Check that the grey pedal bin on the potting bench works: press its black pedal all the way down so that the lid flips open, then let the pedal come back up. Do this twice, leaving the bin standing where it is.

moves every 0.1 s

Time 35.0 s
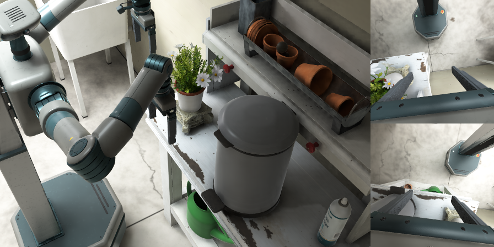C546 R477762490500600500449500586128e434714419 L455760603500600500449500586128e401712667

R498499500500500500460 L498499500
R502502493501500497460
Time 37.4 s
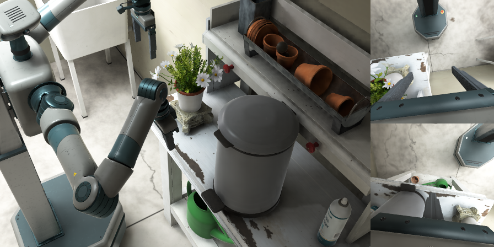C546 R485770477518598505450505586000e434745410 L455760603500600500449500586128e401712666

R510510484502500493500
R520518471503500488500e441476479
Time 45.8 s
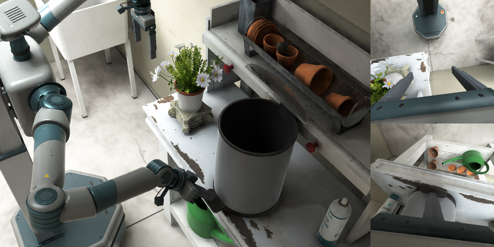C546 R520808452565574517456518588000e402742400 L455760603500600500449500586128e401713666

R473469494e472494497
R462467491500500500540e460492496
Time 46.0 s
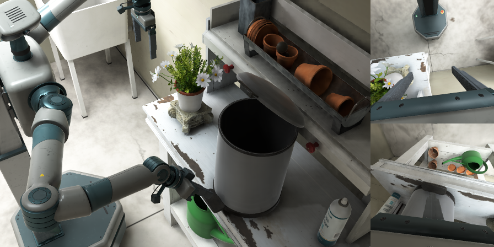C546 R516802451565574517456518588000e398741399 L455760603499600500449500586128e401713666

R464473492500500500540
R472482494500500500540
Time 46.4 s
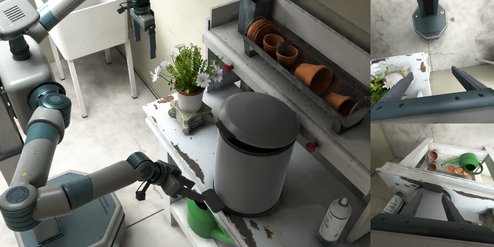C546 R506795449565574517456518588064e387738398 L455760603500600500449500586128e401712667

R485492496
R484491496e484491502
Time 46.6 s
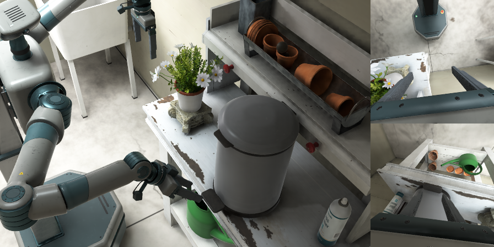C546 R504794448565574517456518588064e384738398 L455761603499600500449500586128e402712667

R483491496e484471506
R483491496500500500540e486445514
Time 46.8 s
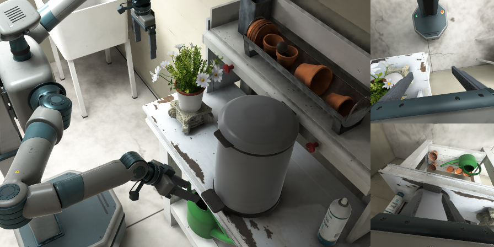C546 R502792447565574517456518588064e381735399 L455761603499600500449500586128e401713666

R483490497500500500540e489424522
R487491499500500499534e495431523
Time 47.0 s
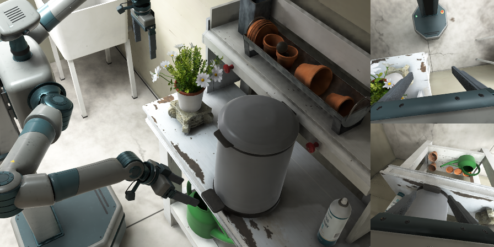C546 R499791446565574517457518588104e379723402 L455760603500600500449500586128e401713666

R492493500e499456516
Re501481508
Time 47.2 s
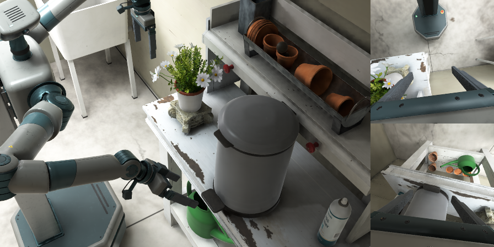C546 R497790446565574516457519588128e378713406 L455760603500600500449500586128e401712667

R498498500
hold
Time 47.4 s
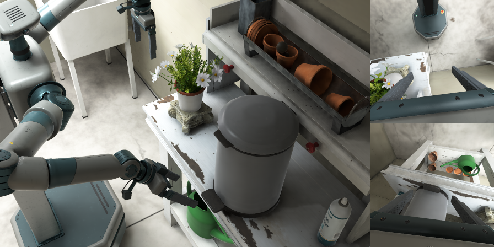C546 R497790446565574517457518588128e378711406 L455761603499600500449500586128e401713666

hold
hold
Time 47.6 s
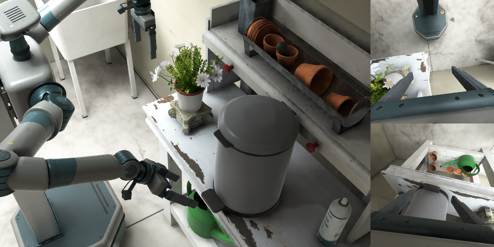C546 R497790446565574517457518588128e378711406 L455760603499600500449500586128e401713666

hold
hold
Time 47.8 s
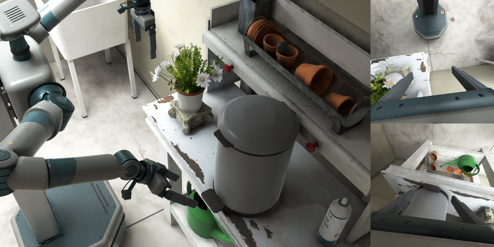C546 R497790446565574517457518588128e378711406 L455760603500600500449500586128e401713666

hold
hold
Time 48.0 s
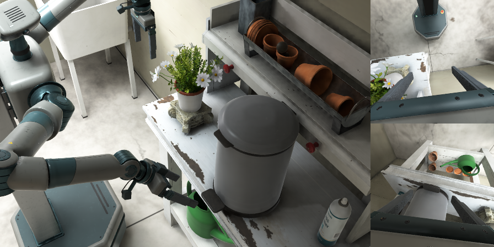C546 R497790446565574517457518588128e378711406 L455760603500600500449500586128e401713666

hold
hold
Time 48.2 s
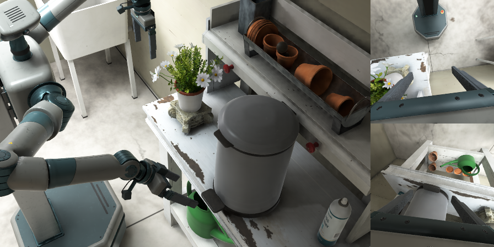C546 R497790446565574517457518588128e378711406 L455760603500600500449500586128e401713666

hold
hold
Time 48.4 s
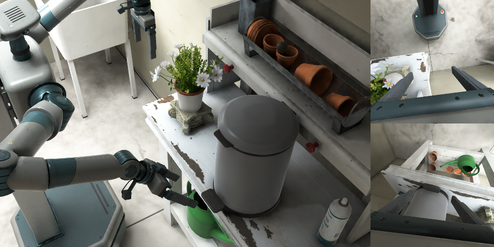C546 R497790446565574517457518588128e378711406 L455760603500600500449500586128e401713666

done
